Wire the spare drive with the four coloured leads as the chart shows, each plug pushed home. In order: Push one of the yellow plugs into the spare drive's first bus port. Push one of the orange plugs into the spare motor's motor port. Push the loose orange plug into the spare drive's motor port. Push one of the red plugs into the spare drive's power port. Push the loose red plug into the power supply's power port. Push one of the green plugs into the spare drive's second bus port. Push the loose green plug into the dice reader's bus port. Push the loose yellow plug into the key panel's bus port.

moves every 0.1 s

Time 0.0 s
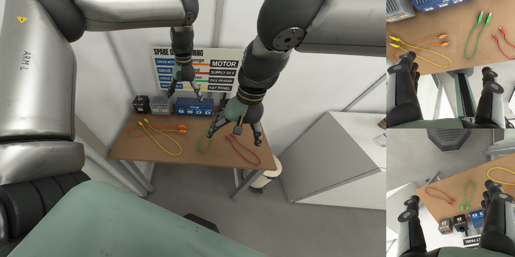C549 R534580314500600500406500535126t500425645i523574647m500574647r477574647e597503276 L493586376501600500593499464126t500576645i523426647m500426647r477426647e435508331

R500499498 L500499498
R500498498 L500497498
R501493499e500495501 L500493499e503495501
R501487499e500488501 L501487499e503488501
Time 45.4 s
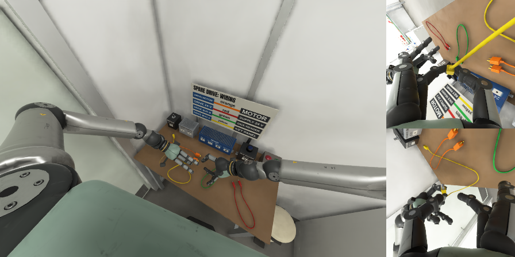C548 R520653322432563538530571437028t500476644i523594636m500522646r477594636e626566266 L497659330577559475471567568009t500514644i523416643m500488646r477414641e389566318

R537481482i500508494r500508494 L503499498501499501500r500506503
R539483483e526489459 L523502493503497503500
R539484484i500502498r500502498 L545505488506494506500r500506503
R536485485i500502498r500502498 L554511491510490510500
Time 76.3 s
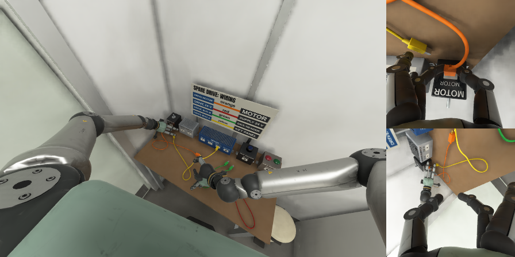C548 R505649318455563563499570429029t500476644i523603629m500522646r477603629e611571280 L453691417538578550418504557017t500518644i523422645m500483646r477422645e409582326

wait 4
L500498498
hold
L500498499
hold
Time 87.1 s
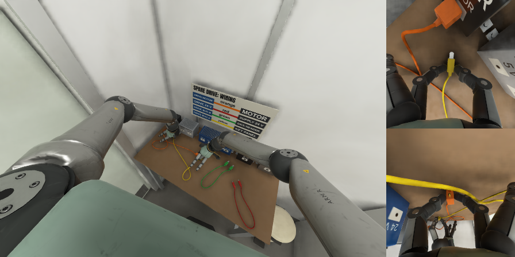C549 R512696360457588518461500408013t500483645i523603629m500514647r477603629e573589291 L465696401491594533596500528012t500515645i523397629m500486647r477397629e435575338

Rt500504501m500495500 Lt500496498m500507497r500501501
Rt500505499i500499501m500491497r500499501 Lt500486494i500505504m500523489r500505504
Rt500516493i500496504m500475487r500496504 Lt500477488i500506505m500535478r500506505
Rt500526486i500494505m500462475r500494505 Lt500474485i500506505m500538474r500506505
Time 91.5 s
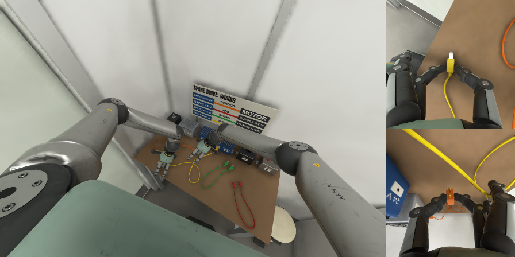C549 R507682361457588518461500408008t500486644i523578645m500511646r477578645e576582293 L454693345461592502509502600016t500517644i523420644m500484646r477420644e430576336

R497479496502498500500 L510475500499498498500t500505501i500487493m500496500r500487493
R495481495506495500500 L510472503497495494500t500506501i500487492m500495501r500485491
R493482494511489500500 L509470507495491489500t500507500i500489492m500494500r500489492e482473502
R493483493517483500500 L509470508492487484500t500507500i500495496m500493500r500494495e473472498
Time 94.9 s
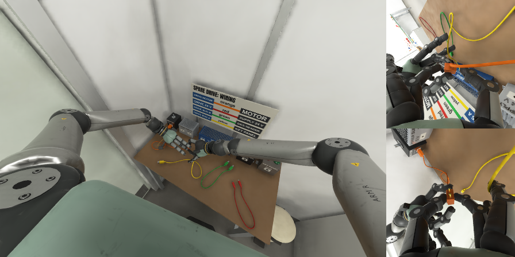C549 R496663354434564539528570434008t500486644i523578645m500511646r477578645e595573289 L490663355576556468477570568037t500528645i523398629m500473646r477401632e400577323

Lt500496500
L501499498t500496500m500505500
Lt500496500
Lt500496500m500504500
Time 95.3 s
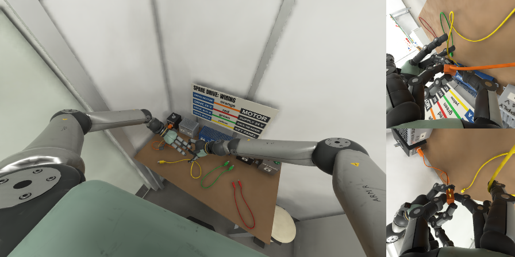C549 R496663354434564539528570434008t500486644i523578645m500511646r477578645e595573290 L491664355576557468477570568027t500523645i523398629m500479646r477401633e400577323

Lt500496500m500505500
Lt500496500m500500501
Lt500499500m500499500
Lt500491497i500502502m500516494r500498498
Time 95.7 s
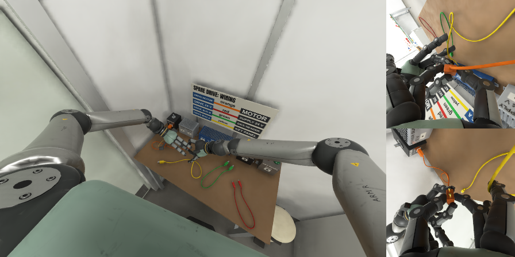C549 R496663354434564539528570434008t500486644i523578645m500511646r477578645e595573290 L491664355576557468477570568022t500520645i523398629m500480647r477401633e400577323

Lt500482492i500505504m500532484r500501500
Lt500474487i500506505m500541476r500503503
Li500506505r500505504
L500498499t500474487i500506505r500504503
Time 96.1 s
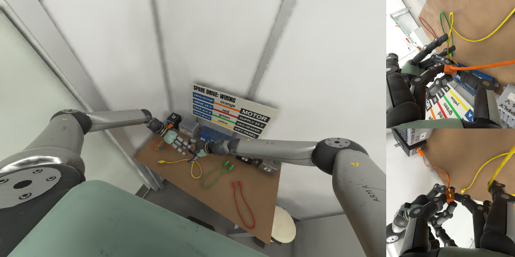C549 R496663354434564539528570434008t500486644i523578645m500511646r477578645e595573290 L491664355576556468477570568017t500518644i523403633m500483646r477405636e400577323

Li500507505r500504503
Li500507505r500504502
Li500507504r500503502
Li500507504
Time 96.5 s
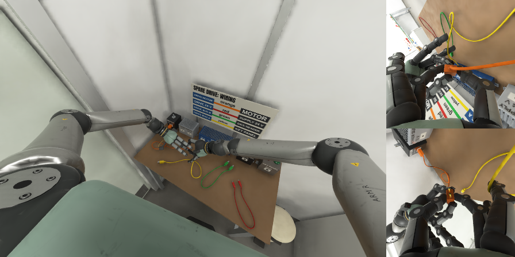C549 R496663354434564539528570434008t500486644i523578645m500511646r477578645e595573290 L491664355576557468477570568017t500518644i523411639m500483646r477411640e400577323

R501499498t500523488i500502499m500464477r500502499 L500498499i500507504r500505503
R501498498t500511495i500511494m500481490r500512493 L500496499i500507504r500503502
R501497498t500496500i500516490m500503498r500514492 Li500507504
Rt500490501i500518489m500511500r500521486 L500497499r500502501
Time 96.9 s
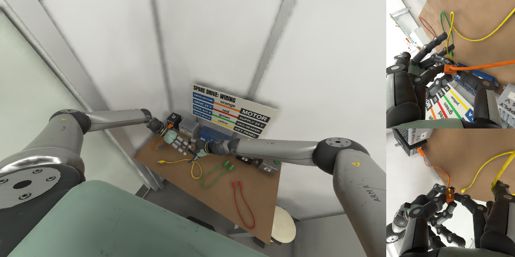C549 R496663354434564539528570434009t500485644i523584642m500512647r477583643e595573290 L491664355576557468477570568017t500518644i523418643m500483646r477414642e400577323

R502498498t500490501i500515489m500513500r500516489 L499497499r500501500
R504496497t500491501i500510492r500511491 L499497500
R508491495t500496500m500504500r500505496 L497496500r500502501
R514486491t500499500i500502498 L493493501r500504502
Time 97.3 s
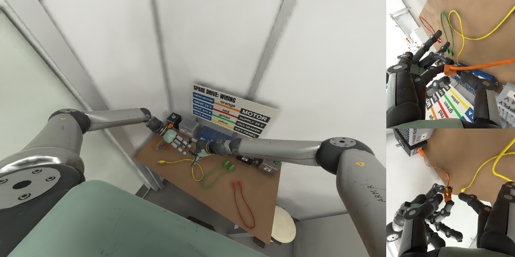C549 R498661353434564539528570434031t500475645i523599632m500524646r477601630e598571289 L490663355576556468477570568017t500518644i523421645m500483646r477415642e400576323

R524486485499500499500t500501500i500502498m500499500 L490491502
R535492478498500497500 L491491503
R542496473497500495500e529480485 L494493502r500502501
R542497473496499493500i500502498e524477487
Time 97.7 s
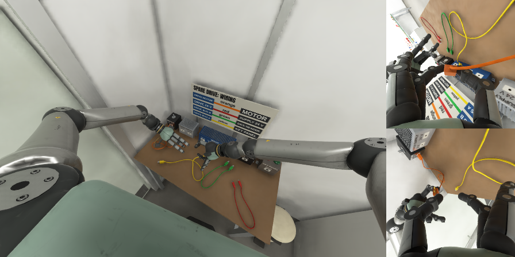C549 R509658346436567538530567432030t500475645i523598634m500523646r477603629e610564283 L486660357576557468477570568017t500518644i523422645m500483646r477419644e398574322

R543497474495499491500e521477487 L507503500502499502500
R543497474494500490500e524486481 L519510501504495504500
R544496473494500490500 L529516501508491508500
R545496473494500490500 L531519499513486512500
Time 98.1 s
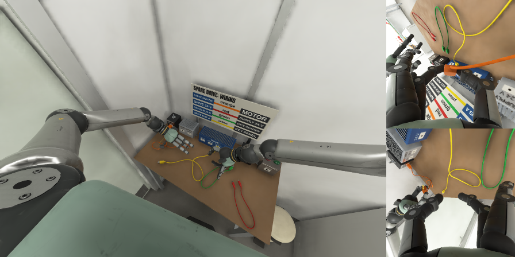C549 R528657334446578532538557428029t500476645i523596635m500523646r477603629e621556275 L491663358575561474470566569017t500518644i523422645m500483646r477420644e399576322

R545496474493500489500e518483482 L532520499516482514500
R544497474493500489500e516489481 L532520499518480516500e508511502
R541497477494499490500 L534520500518480516500
R537498480495499491500 L534520502518480516500
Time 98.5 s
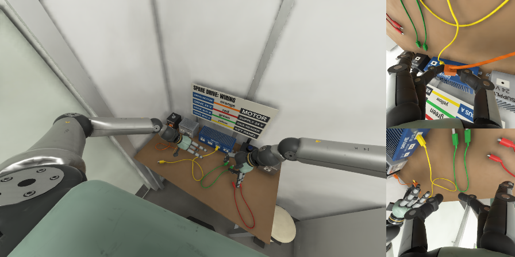C548 R550655322460589524547542423029t500476645i523596635m500523646r477603629e629549266 L507674360559580514437535569017t500518644i523422645m500483646r477420644e402581323

R529499483495500493500 L532521504517481516500
R520499487497500495500e507500490 L531522507516483514500
R512500492498500497500e507507491 L529521510513486511500
R505500496 L527520514509490508500
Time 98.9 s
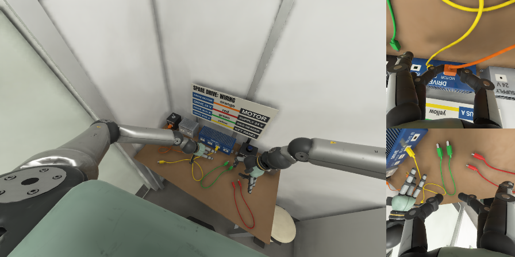C548 R560655316467592519550535421029t500476645i523596635m500523646r477603629e632549261 L519684364535583544417506555017t500518644i523422645m500483646r477420644e421593327

L520516515505495505500
R498499499 L511510513502498502500
L505503510
L502500506
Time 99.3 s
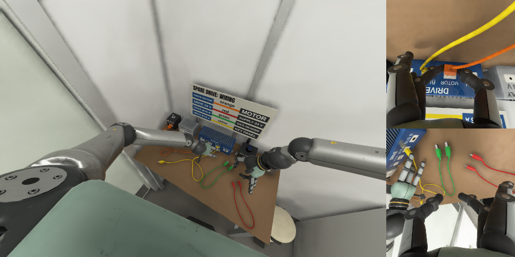C548 R560655316467593519550534421029t500476645i523596635m500523646r477603629e631549261 L525689369529582549414500551017t500518644i523422645m500483646r477420644e432597327

L501499502
hold
hold
hold
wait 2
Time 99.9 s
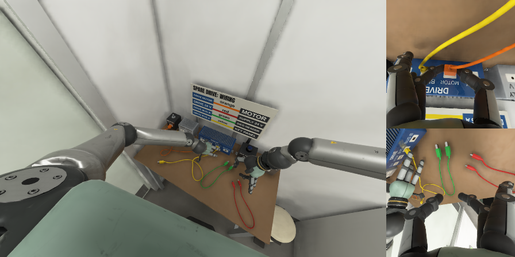C548 R560655316467593519550534421029t500476645i523596635m500523646r477603629e632549261 L526689371529582549414500551017t500518644i523422645m500483646r477420644e432597328

L498499500
R498500500
hold
hold
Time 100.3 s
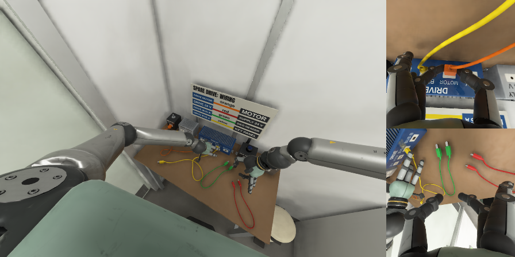C548 R559655316467593519550534421029t500476645i523596635m500523646r477603629e631549261 L526689371529582549414500551017t500518644i523422645m500483646r477420644e432597328

hold
L501501501501500498500
L503503504502501497500
L503503504502501496500
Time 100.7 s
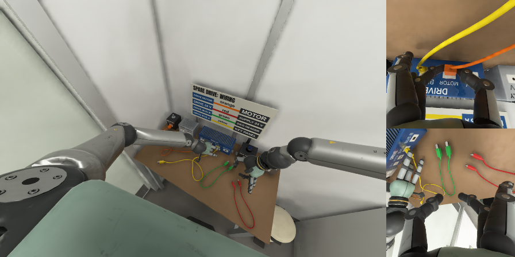C548 R559655316467593519550534421029t500476645i523596635m500523646r477603629e631549261 L526690372531581550414501551017t500518644i523422645m500483646r477420644e432597327

L503501503502501496500
hold
L500499500
hold
R500499499
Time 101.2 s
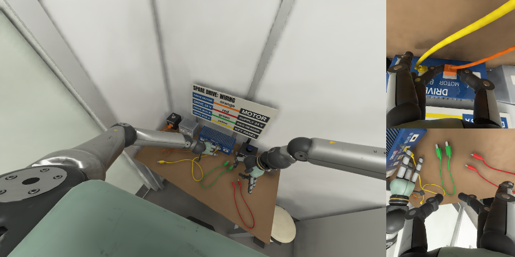C548 R559655316467593519550534421029t500476645i523596635m500523646r477603629e631549261 L527690373534579551415503552017t500518644i523422645m500483646r477420644e432598327

hold
hold
L499499500500501500500
L499500501499504499500
L499500502499504499500
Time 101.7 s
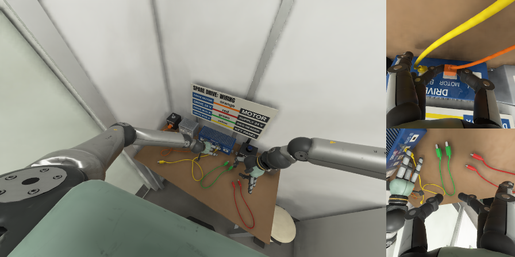C548 R559655316467593519550534421029t500476645i523596635m500523646r477603629e631549261 L527691374536579550416504554017t500518644i523422645m500483646r477420644e432597327

L501499502
L502499502500501500500
L502499503
L501498504500501500500
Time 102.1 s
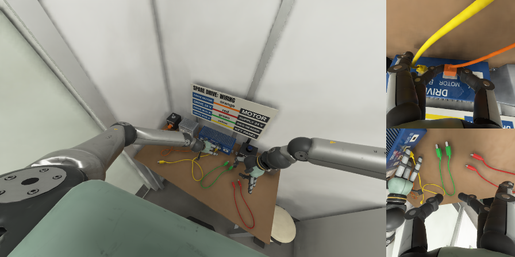C548 R559655316467593519550534421029t500476645i523596635m500523646r477603629e631549261 L528691375537579548418504556017t500518644i523422645m500483646r477420644e432597328

L502498505500503500500
L502498506500505500500
L503498505500506500500
L504497506501504499500
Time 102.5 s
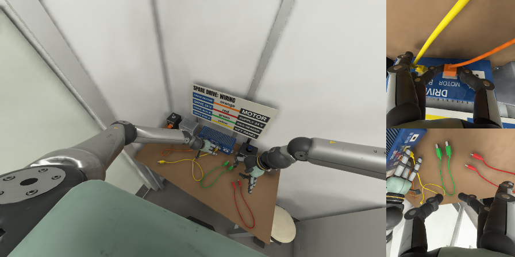C548 R560655317467593519550534421029t500476645i523596635m500523646r477603629e632549262 L529691377540580545422504562017t500518644i523422645m500483646r477420644e433596329

L505496507501502499500
L506496508
L507496510
L508496511
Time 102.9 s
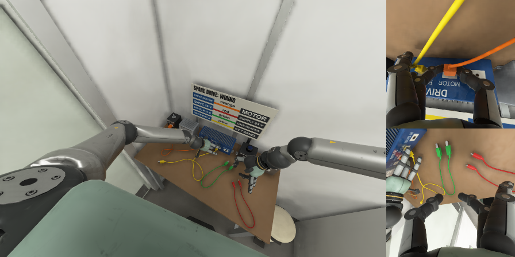C548 R560655317467593519550534421029t500476645i523596635m500523646r477603629e632549262 L529691378541580544423504563017t500517643i523422645m500483646r477420644e434596330

L508496511
L500500500500500500500
hold
hold
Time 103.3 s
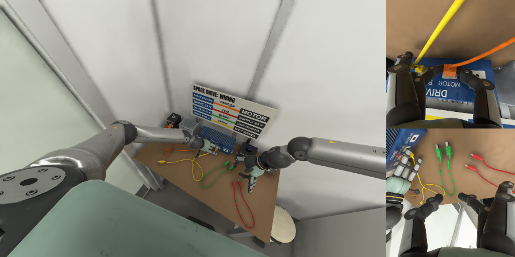C548 R560655317467593519550534421029t500476645i523596635m500523646r477603629e632549262 L528691377540580544423504563017t500517643i523422645m500483646r477420644e433596329

hold
hold
L502500501
hold
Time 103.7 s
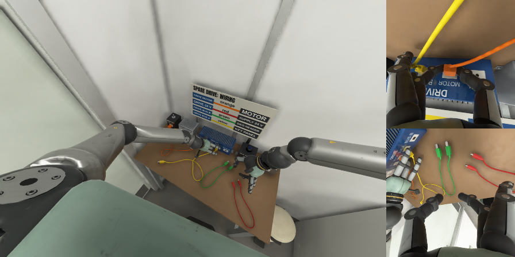C548 R560655317467593519550534421029t500476645i523596635m500523646r477603629e632549262 L528691377540580544423504563017t500517643i523422645m500483646r477420644e433596329

L503499502499501500500
L505499503497502501500
L506498504497502502500
L507497506498501501500
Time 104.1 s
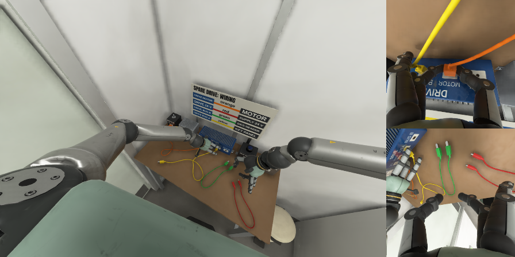C548 R560655317467593519550534421029t500476645i523596635m500523646r477603629e632549262 L529691377540582541424505565017t500517643i523422645m500483646r477420644e435595330

L509496507
L510496509
L511496511
L501500500500500500500
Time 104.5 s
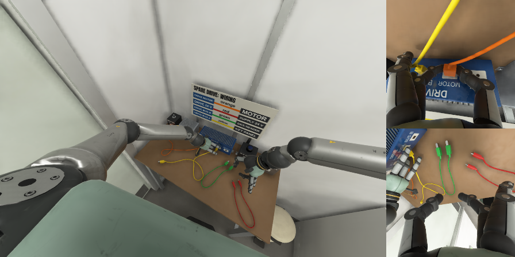C548 R560655317468593519550534421029t500476645i523596635m500523646r477603629e632549263 L530691378539583539424505565017t500517643i523422645m500483646r477420644e437595331

hold
hold
hold
hold
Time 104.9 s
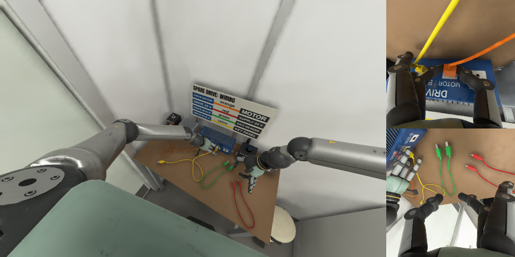C548 R560655317467593519550534421029t500476645i523596635m500523646r477603629e632549262 L529691377539583540424505565017t500517643i523422645m500483646r477420644e435595330

hold
hold
L503500501498501501500
L505500503494502504500
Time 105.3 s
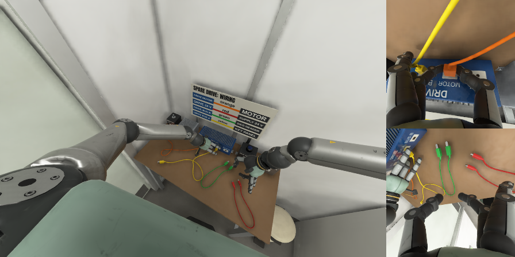C548 R560655317467593519550534421029t500476645i523596635m500523646r477603629e632549262 L529691377538585537424505565017t500517643i523422645m500483646r477420644e435594330

L507500504492502504500
L508500505495502502500
L509499507
L509498508
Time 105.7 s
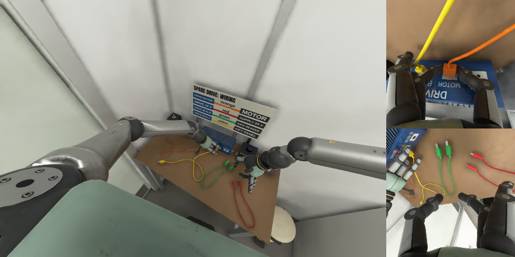C548 R560655317468593519550534421029t500476645i523596635m500523646r477603629e632549262 L530691378535588531425506566017t500517643i523422645m500483646r477420644e441593332

L510499510
L511499511
L501500500500500500500
hold
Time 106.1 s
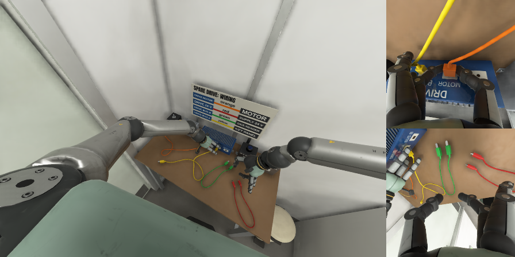C548 R560655317467593519550534421029t500476645i523596635m500523646r477603629e632549263 L530691379535588531425507566017t500517643i523422645m500483646r477420644e441593333

hold
hold
hold
hold
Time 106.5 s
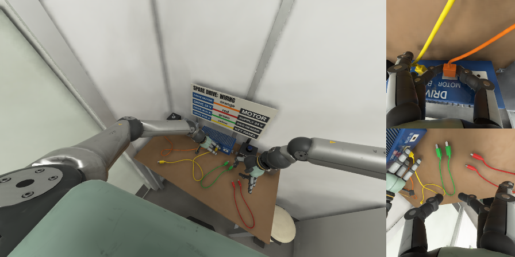C548 R560655317467593519550534421029t500476645i523596635m500523646r477603629e632549262 L529691378535589531425507566017t500517643i523422645m500483646r477420644e440593332

hold
L502500499500499500500
L501500498500498500500
L501501496500497500500
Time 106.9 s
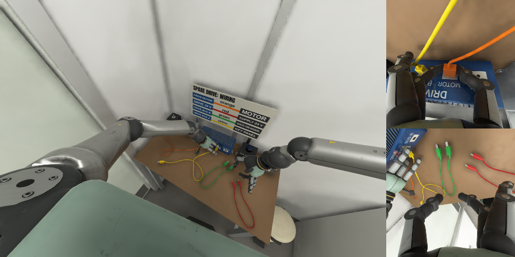C548 R560655317467593519550534421029t500476645i523596635m500523646r477603629e632549261 L529691377534589531424507565017t500517643i523422645m500483646r477420644e439593331

L500500493501495500500
L499500491501495500500
L498501490500496500500
L497502490499497500500
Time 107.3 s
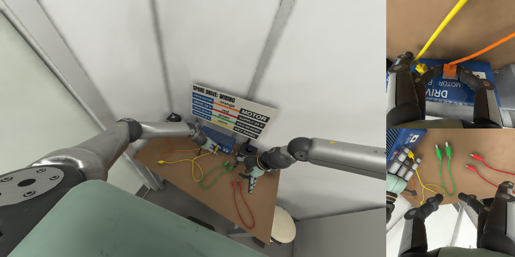C549 R559655316467593519550534421029t500476645i523596635m500523646r477603629e631549261 L528690375532588535419506559017t500518643i523422645m500483646r477420644e438594330

L497502490499498500500
hold
hold
hold
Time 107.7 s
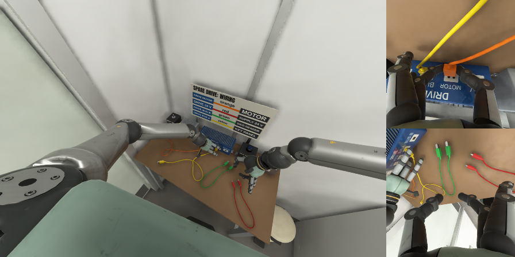C548 R559655316467593519550534421029t500476645i523596635m500523646r477603629e632549261 L528691374532588535419507558017t500518643i523422645m500483646r477420644e437595330

hold
L499498499500499500500
L498497499500498501500
L498497499500498501500
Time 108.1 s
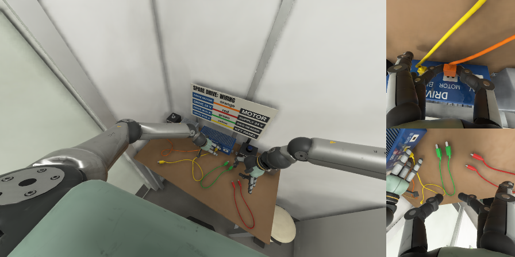C548 R559655316467593519550534421029t500476645i523596635m500523646r477603629e631549261 L528691374531588535417506556017t500518643i523422645m500483646r477420644e437595330

L499497499499498500500
hold
hold
hold
L499500500500502501500
